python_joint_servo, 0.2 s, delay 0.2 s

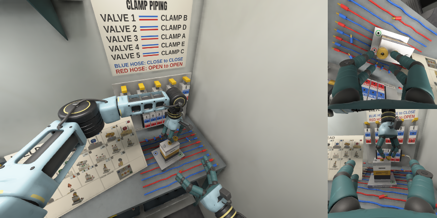R joints -38 37 -22 134 10 10 92, 357 -65 1011, 77 64 7, 64 -77 0, 112, tips 19 -66 131, 19 66 131, -19 66 131, -19 -66 131. L joints 89 16 -91 79 -91 89 -151, 508 28 1011, 0 0 -100, -83 55 1, 33, tips 18 24 131, 19 -25 131, -19 -24 131, -19 24 131. Torso joints 759. Base. Camera 138 13 1471, 77 12 -62, 16 -99 0
right.servo_j([-0.666, 0.646, -0.383, 2.345, 0.172, 0.166, 1.609])
right.gripper.move(0.112)
right.move_thumb(0.019, -0.066, 0.131)
right.move_index(0.019, 0.066, 0.131)
right.move_middle(-0.019, 0.066, 0.131)
right.move_ring(-0.019, -0.066, 0.131)
left.servo_j([1.546, 0.279, -1.583, 1.370, -1.591, 1.551, -2.637])
left.gripper.move(0.033)
left.move_thumb(0.018, 0.024, 0.131)
left.move_index(0.019, -0.025, 0.131)
left.move_middle(-0.019, -0.024, 0.131)
left.move_ring(-0.019, 0.024, 0.131)
torso.move(0.759)
base.move(0.000, 0.000, 0.000)

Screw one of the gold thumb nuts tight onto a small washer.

left.servo_j([1.548, 0.309, -1.579, 1.429, -1.594, 1.551, -2.212])
